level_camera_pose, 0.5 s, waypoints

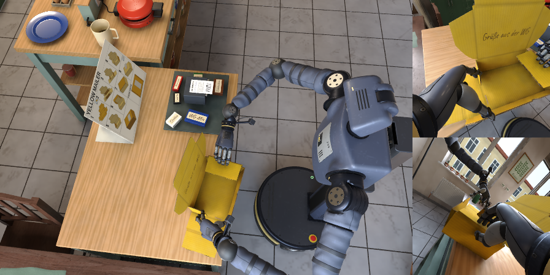R 56 1365 531, -11 80 -58, -14 -59 -79, 21, tips 15 32 123, 22 67 125, 4 69 124, -12 69 122, -27 67 110. L 3 1356 273, 27 81 52, 95 -12 -30, 96, tips 15 13 123, 25 -105 124, 6 -107 125, -10 -40 66, -21 -39 60. Base. Camera 2304, -2 90 43, 100 3 0
R514841383489580442486441421021t500500500i500500500m500500500r500500500l500500500 L501839318527581552595488470096t500500500i500500500m500500500r500500500l500500500 B500500500

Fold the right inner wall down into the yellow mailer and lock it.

R514841383489581442486441421019i500499499 L503842317530581551594485470096i498499500
